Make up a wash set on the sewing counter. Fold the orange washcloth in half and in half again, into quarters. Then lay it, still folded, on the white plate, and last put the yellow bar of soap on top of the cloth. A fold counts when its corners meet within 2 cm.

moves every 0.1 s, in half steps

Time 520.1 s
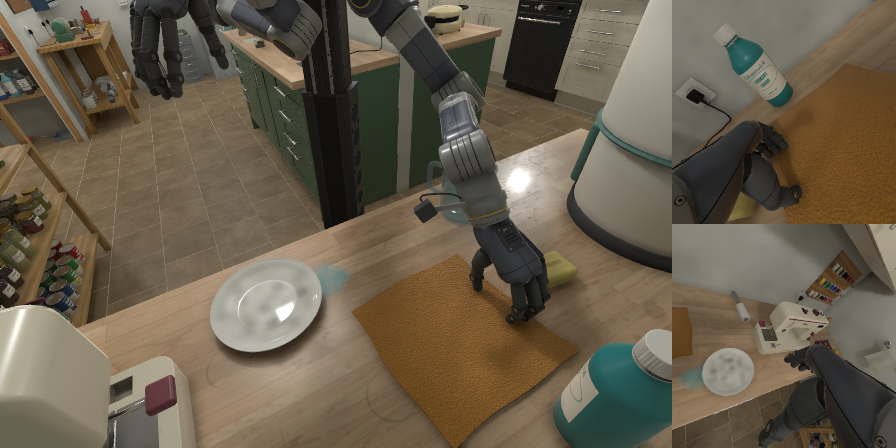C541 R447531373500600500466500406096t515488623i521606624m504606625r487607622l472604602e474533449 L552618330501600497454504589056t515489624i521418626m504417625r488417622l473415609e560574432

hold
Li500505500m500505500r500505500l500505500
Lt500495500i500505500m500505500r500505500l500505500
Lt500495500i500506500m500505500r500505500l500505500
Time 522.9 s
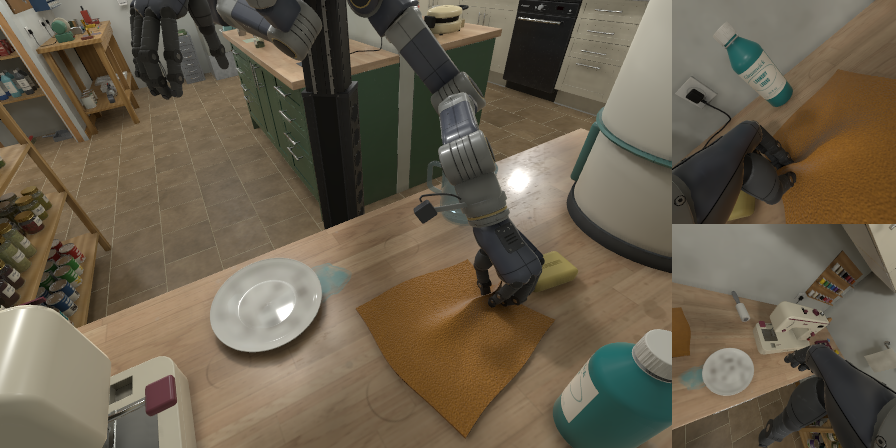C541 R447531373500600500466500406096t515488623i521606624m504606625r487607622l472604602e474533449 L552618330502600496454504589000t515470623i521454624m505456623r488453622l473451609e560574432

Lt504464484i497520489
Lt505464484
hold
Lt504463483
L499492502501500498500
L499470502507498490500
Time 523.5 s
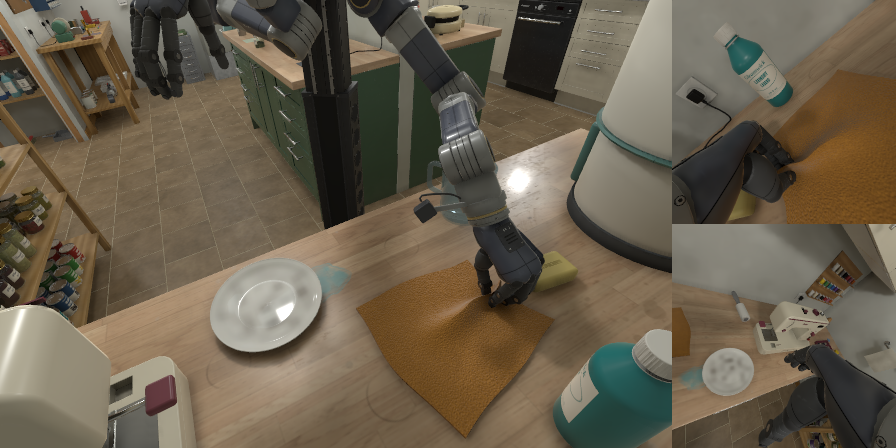C541 R447531373500600500466500406096t515488623i521606624m504606625r487607622l472604602e474533449 L552618330502600497454504589000t515469623i521453624m504455624r488453622l473451609e560574432

L499446502512498481500
L499422502515498477500
L499412504516498475500e510448445
L499408504516500474500e508442444
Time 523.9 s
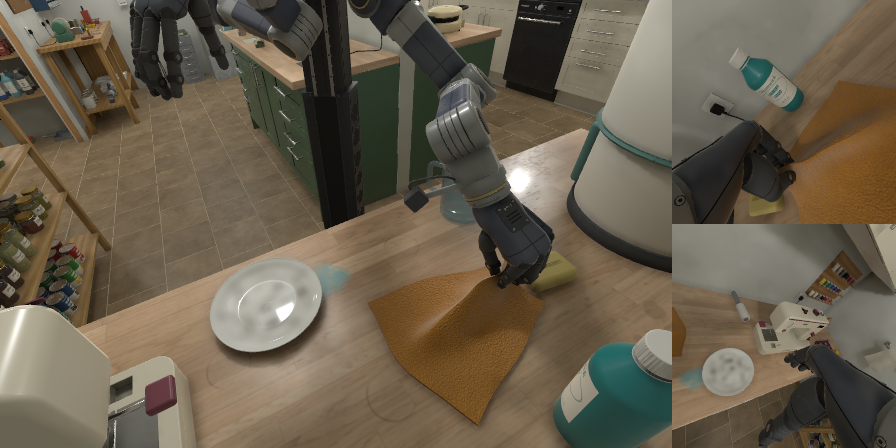C541 R447531373500600500466500406096t515488623i521606624m504606625r487607622l472604602e474533449 L553603330518598507453502588000t515469623i521453625m504455624r488453622l473451609e562566423

L501412504517504472500e503444449
L501420504514512473500t504463482e503450461
L500432506512520474500
L502442509509524476500
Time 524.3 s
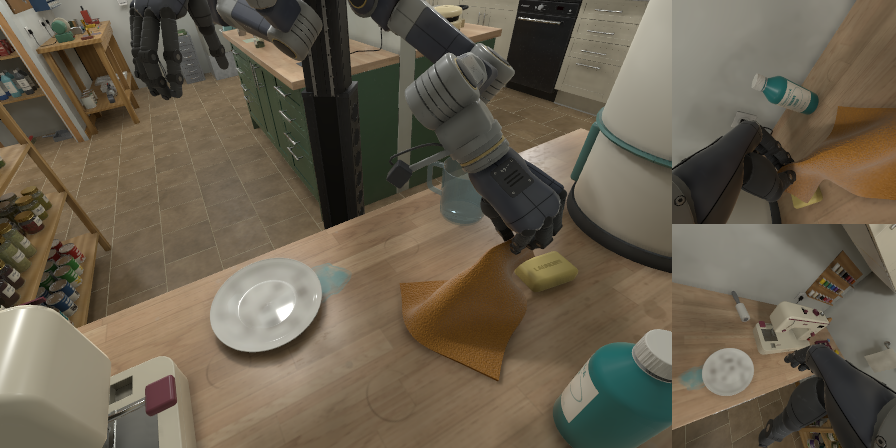C541 R447531373500600500466500406096t515488623i521606624m504606625r487607622l472604602e474533449 L554586331538591515461502592000t516469623i521453625m504455624r488453622l473451609e563555415

L503450509509528478500
L504456507506530479500
L502462507503532482500t504463482
L502464509503534484500
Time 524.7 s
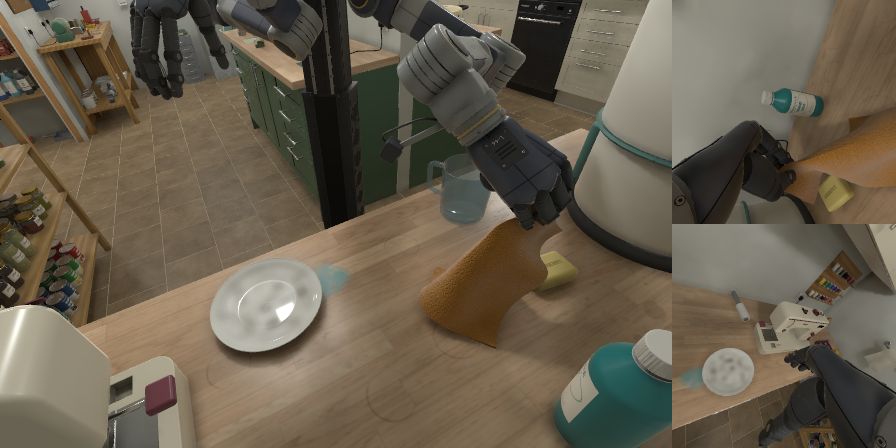C541 R447531373500600500466500406096t515488623i521606624m504606625r487607622l472604602e474533449 L556576332555583508483502598000t516468623i521453625m504455624r488453622l473451609e568551416

L502464509504534487500e530480519
L502466509501534490500
L502468507500536492500
L502470507500536494500
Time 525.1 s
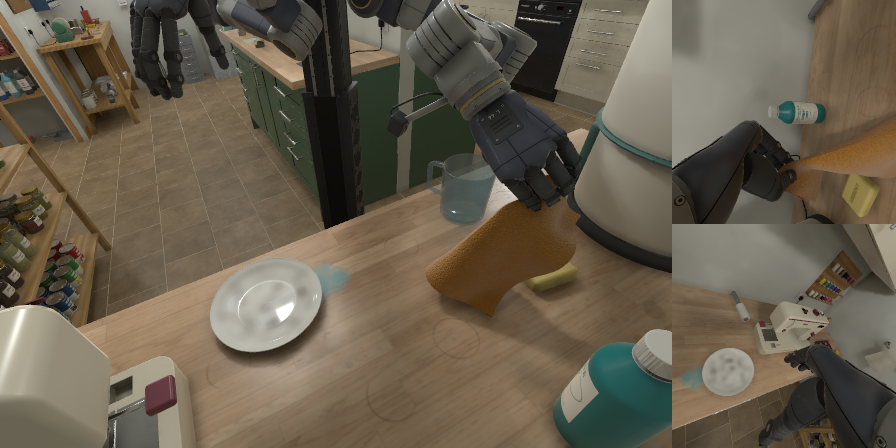C541 R447531373500600500466500406096t515488623i521606624m504606625r487607622l472604602e474533449 L557569333562578493509501600000t517468623i521452625m504455624r488453622l473451609e574548422

L504468507500536494500
L504470507499536496500
L504470507501536498500
L505472506501536498500e524486532
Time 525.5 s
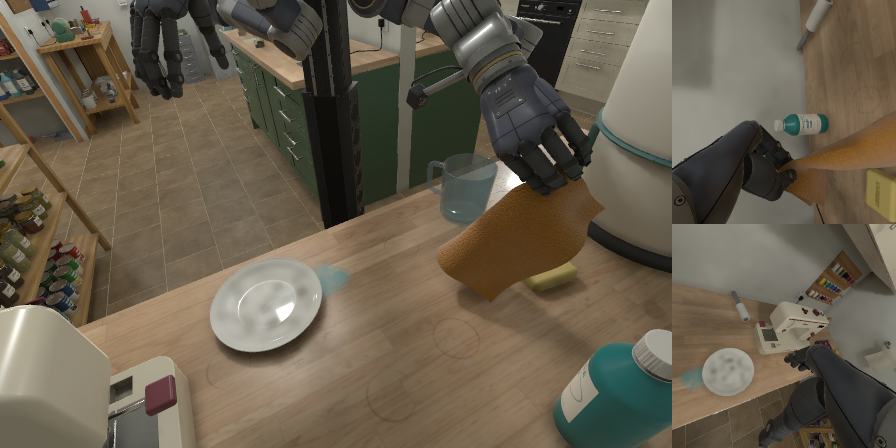C541 R447531373500600500466500406096t515488623i521606624m504606625r487607622l472604602e474533449 L558562333561576476536500593000t517468623i522452625m504455624r488453622l473451609e580547429

L505472506499536498500e524482532
L504474507499536498500
L504472507498536499500
L503472505500538500500
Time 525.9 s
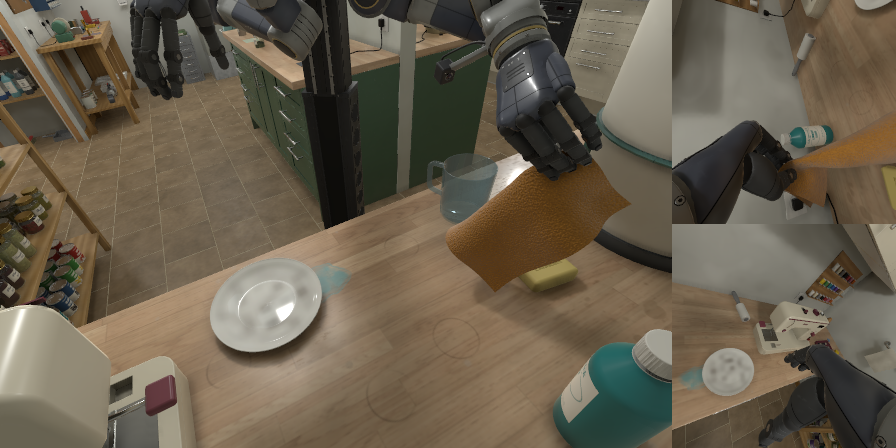C541 R447531373500600500466500406096t515488623i521606624m504606625r487607622l472604602e474533449 L559557333553574460560500580000t518467623i522452625m504455624r488453622l473451609e584544436

L503474503500534500500
L503484503498520499500
hold
hold
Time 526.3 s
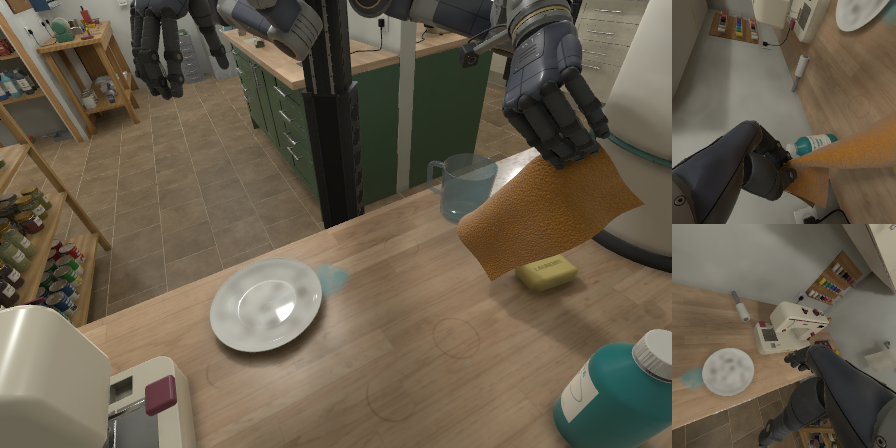C541 R447531373500600500466500406096t515488623i521606624m504606625r487607622l472604602e474533449 L559554333546574451572500569000t518467623i522451625m504456624r488453622l473451609e586543439

hold
hold
hold
L498500506
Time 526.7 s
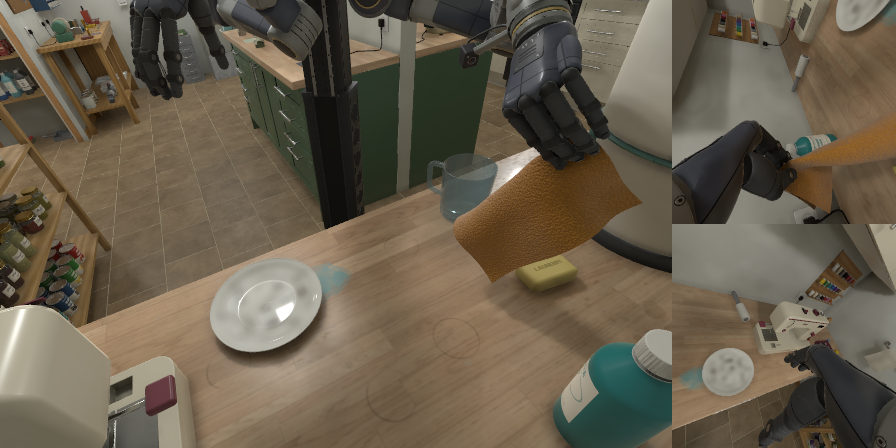C541 R447531373500600500466500406096t515488623i521606624m504606625r487607622l472604602e474533449 L559554333546574452572500569000t518467623i522451625m504456624r488453622l473451609e586543439

hold
L499500504
hold
hold
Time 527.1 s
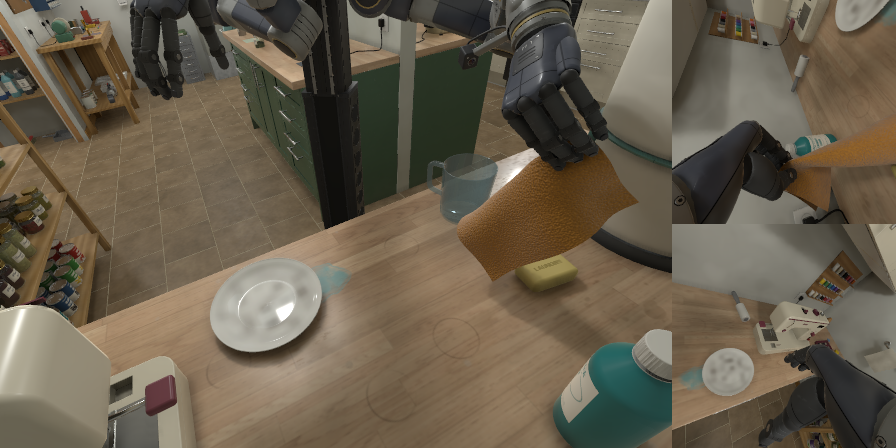C541 R447531373500600500466500406096t515488623i521606624m504606625r487607622l472604602e474533449 L559554333546574452572500569000t518467623i522451625m504456624r488453622l473451609e586543439

hold
hold
hold
hold
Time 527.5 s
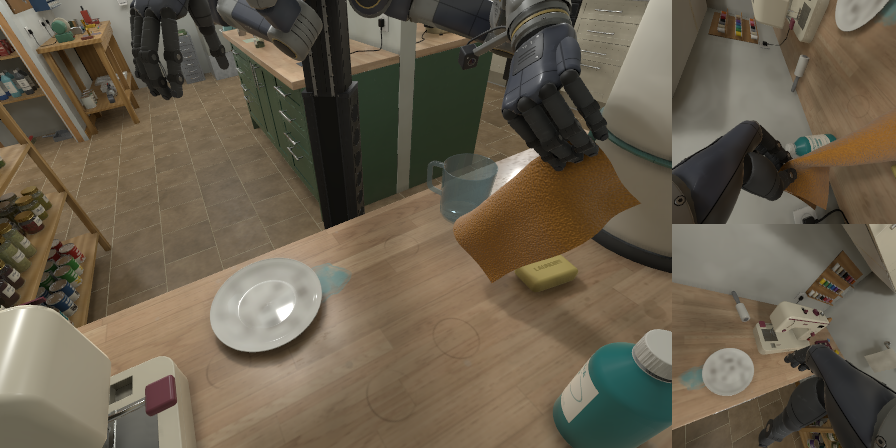C541 R447531373500600500466500406096t515488623i521606624m504606625r487607622l472604602e474533449 L559554333546574452572500569000t518467623i522451625m504456624r488453622l473451609e586543439

hold
hold
hold
hold
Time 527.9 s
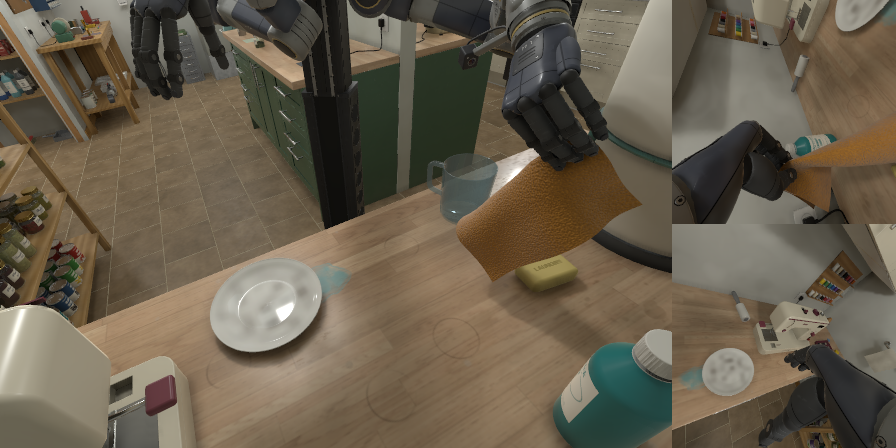C541 R447531373500600500466500406096t515488623i521606624m504606625r487607622l472604602e474533449 L559554333546574452572500569000t518467623i522451625m504456624r488453622l473451609e586543439

hold
hold
hold
hold
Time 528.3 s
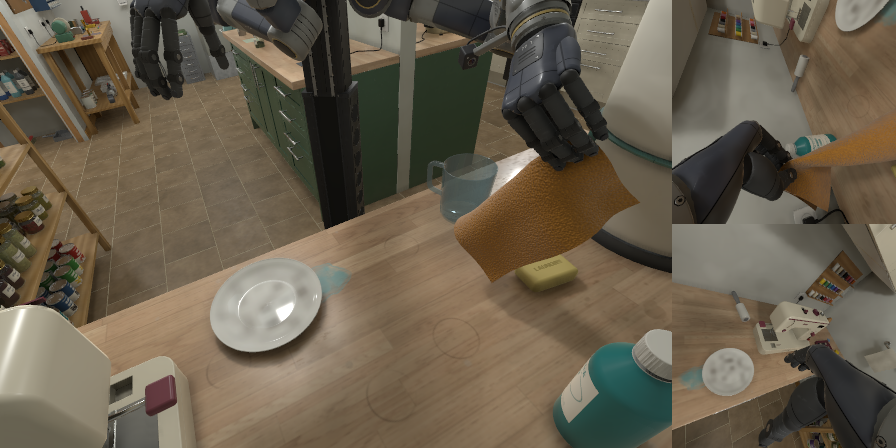C541 R447531373500600500466500406096t515488623i521606624m504606625r487607622l472604602e474533449 L559554333546574452572500569000t518467623i522451625m504456624r488453622l473451609e586543439

hold
hold
hold
hold
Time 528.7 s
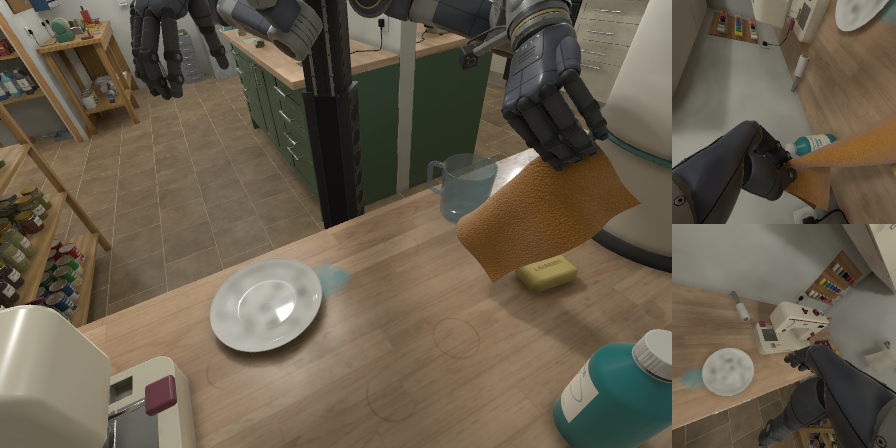C541 R447531373500600500466500406096t515488623i521606624m504606625r487607622l472604602e474533449 L559554333546574452572500569000t518467623i522451625m504456624r488453622l473451609e586543439

hold
hold
hold
hold
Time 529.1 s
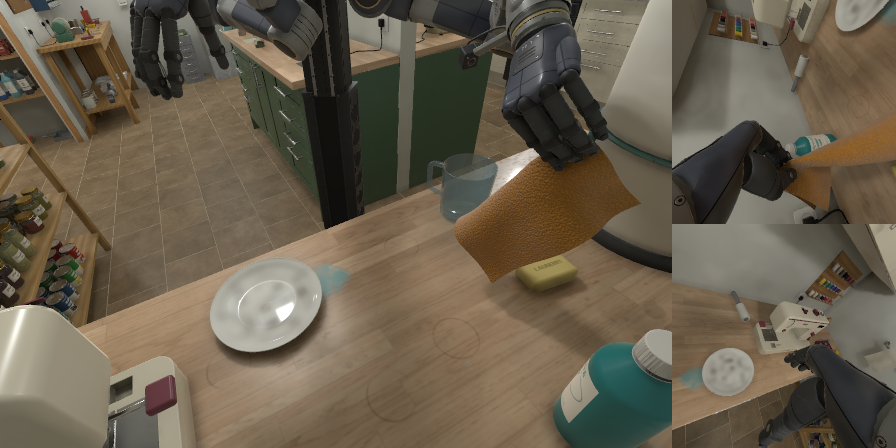C541 R447531373500600500466500406096t515488623i521606624m504606625r487607622l472604602e474533449 L559554333546574452572500569000t518467623i522451625m504456624r488453622l473451609e586543439

L482516490506506493500
L465534479510512488500
L455544470513514485500
L451548469513516485500
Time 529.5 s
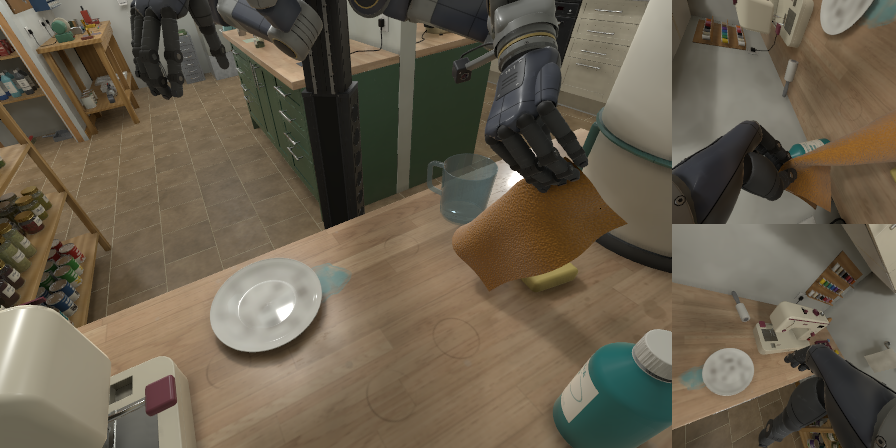C541 R447531373500600500466500406096t515488623i521606624m504606625r487607622l472604602e474533449 L553561329549574453576490564000t518467623i522451625m504456624r488453622l473451609e583542432

L448550470513516485500e477492451
L447548474511514484500e475488451
L446546479510514486500e471494452
L444546483510514486500
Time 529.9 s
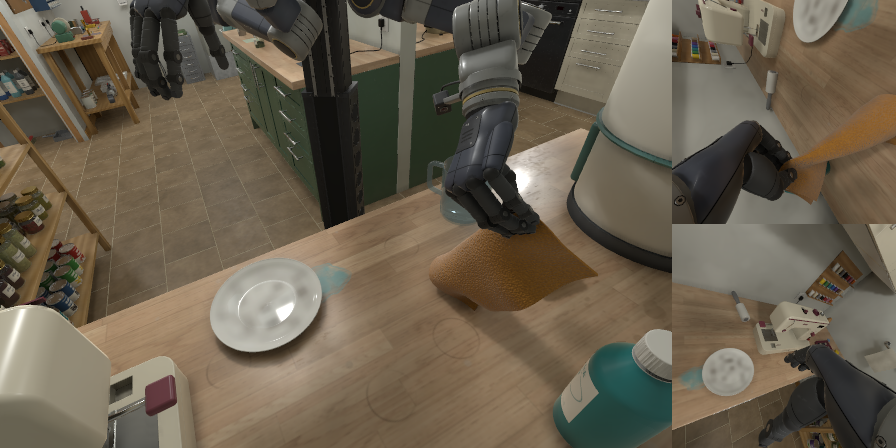C541 R447531373500600500466500406096t515488623i521606624m504606625r487607622l472604602e474533449 L542572322552572454581476554000t518467623i522451625m504456624r488453622l473451609e578540422

L442546485510512486500
L440546484510512488500
L439546486510512488500
L439546488508512488500
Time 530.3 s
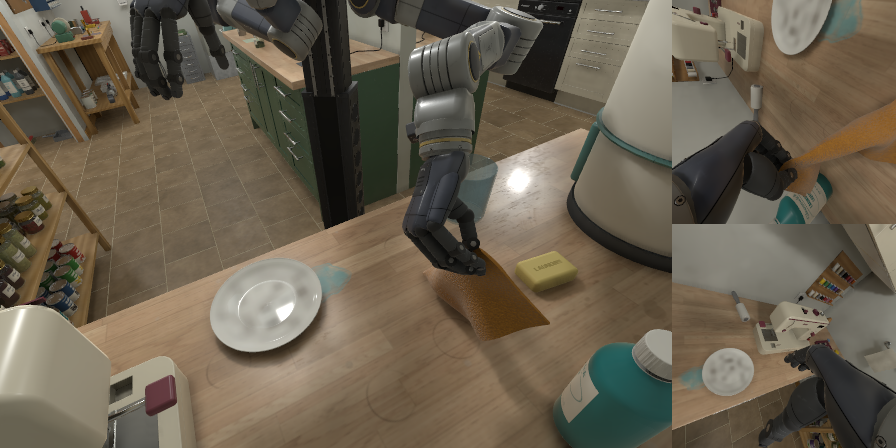C541 R447531373500600500466500406096t515488623i521606624m504606625r487607622l472604602e474533449 L530582318554571455583464544000t519467623i522451625m504456624r488453622l473451609e569541412

L439544488508510488500
L439544488508510488500
L439542488505508489500
L437540487505508491500e444502464
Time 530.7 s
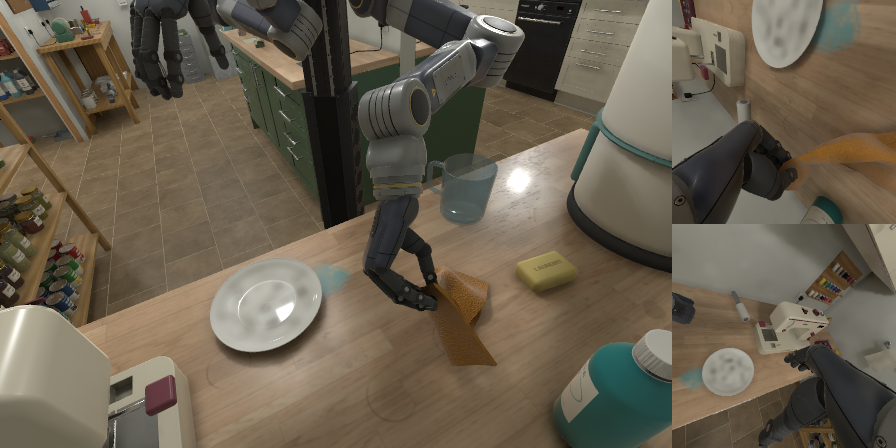C541 R447531373500600500466500406096t515488623i521606624m504606625r487607622l472604602e474533449 L517593315558568455582454536000t519467623i522451625m504456624r488453622l473451609e558543404

L435540487505506491500e439500465
L435538487502506492500e436504468
L433536488502504494500
L433532488502502494500
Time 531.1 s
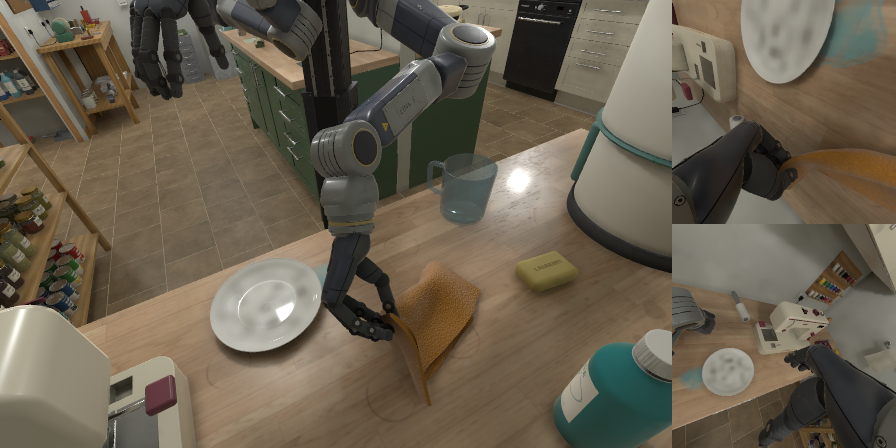C541 R447531373500600500466500406096t515488623i521606624m504606625r487607622l472604602e474533449 L503601311560566455580449531000t519467623i522451625m504456624r488453622l473451609e544543397

L430530489503502497500
L430526491
L432522490502500501500
L438518492502498501500
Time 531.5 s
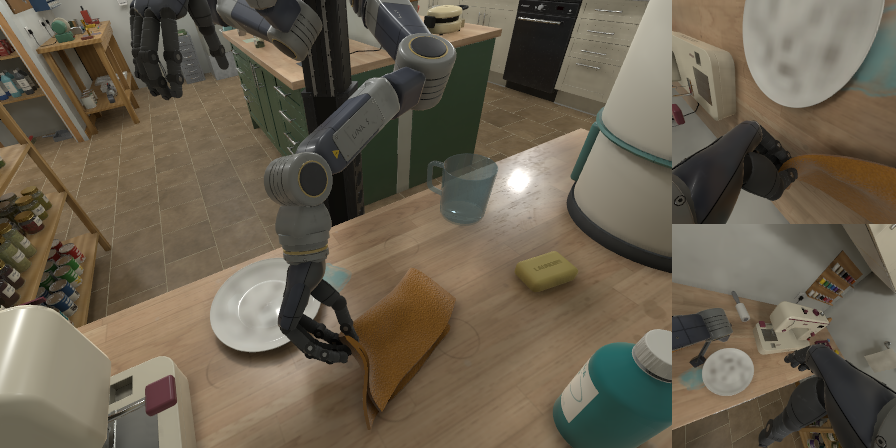C541 R447531373500600500466500406096t515488623i521606624m504606625r487607622l472604602e474533449 L488608308561566456579447529000t519467623i522451625m504456624r488453622l473451609e527544393

L448512493
L459508496500500500500
L477504499
hold
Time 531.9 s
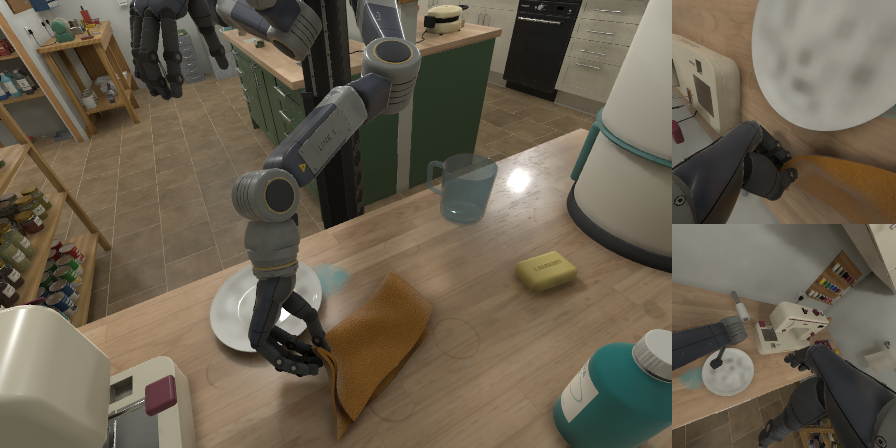C541 R447531373500600500466500406096t515488623i521606624m504606625r487607622l472604602e474533449 L479611307561567457579446530000t519467623i522451625m504456624r488453622l473451609e516544392

L499498504
hold
hold
hold
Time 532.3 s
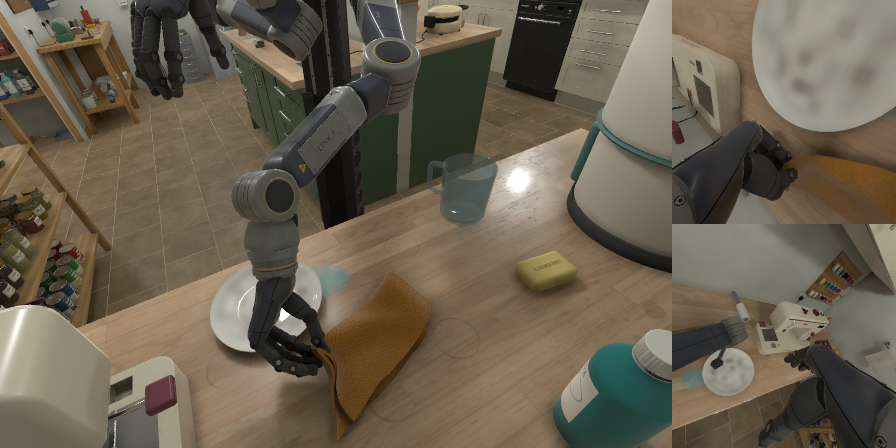C541 R447531373500600500466500406096t515488623i521606624m504606625r487607622l472604602e474533449 L479611307561567457579447530000t519467623i522451625m504456624r488453622l473451609e516544392

Lt501466484i497521489m501507496r500499500l499499500
Lt498484496i499502499m499489503r498484504l497489503
Lt497516504i500467504m499458506r497461505l495461500
Lt496544500i500447499m499442502r497446500l498453496
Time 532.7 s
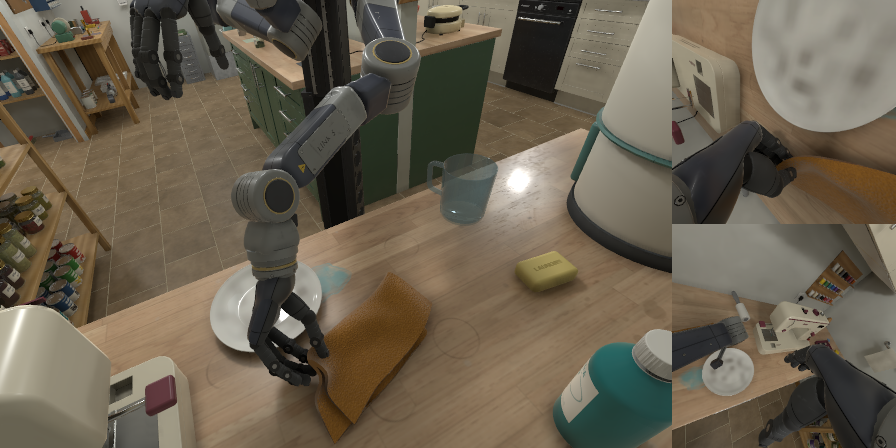C541 R447531373500600500466500406096t515488623i521606624m504606625r487607622l472604602e474533449 L479611307561567457579446530021t517470625i522435629m502432630r485427627l468428612e516544392

Lt497549498i499451497m500456499r502460497l502461492
Lt499533496i499470495m502479497r503480496l504480492
Lm502490497r503491497l503490495
hold
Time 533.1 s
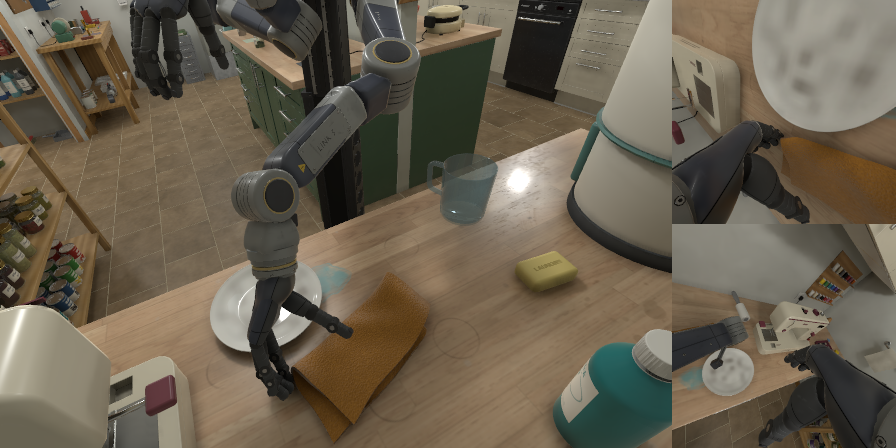C541 R447531373500600500466500406096t515488623i521606624m504606625r487607622l472604602e474533449 L479611307561567457579447530096t515513623i520395624m504397626r488396623l472399604e516544392

hold
hold
Lt500499500i501499499m500499500
hold
Li501498499
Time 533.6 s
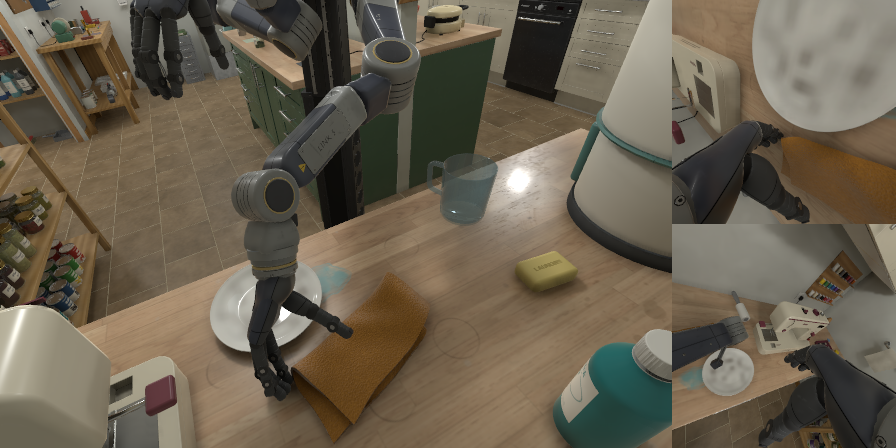C541 R447531373500600500466500406096t515488623i521606624m504606625r487607622l472604602e474533449 L479611307561567457579447530096t515512623i521395624m504394625r488393622l472396603e516544392

Li501499500
L497494503501498502500
L487484502503492509500i501500500
L477472499506484516500
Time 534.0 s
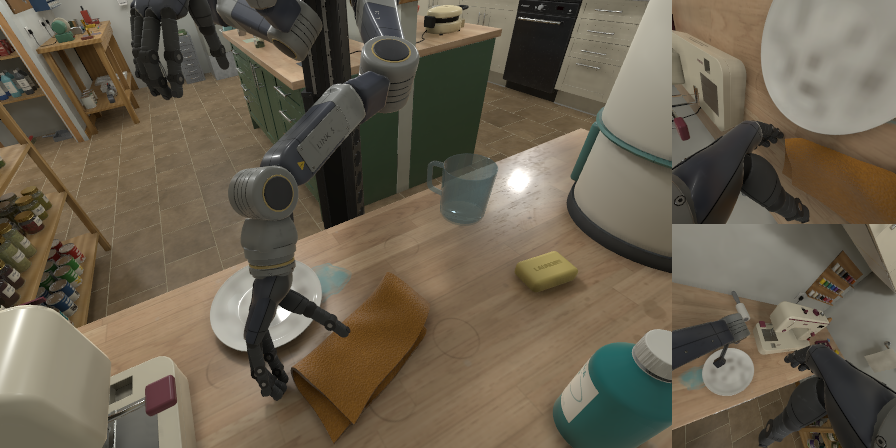C541 R447531373500600500466500406096t515488623i521606624m504606625r487607622l472604602e474533449 L477609306559570461580450532096t515512623i522394624m504394625r488393622l472396603e515544392

L481468501508480523500
L491466503509478526500
L500468506509478526500
L506470508510478528500
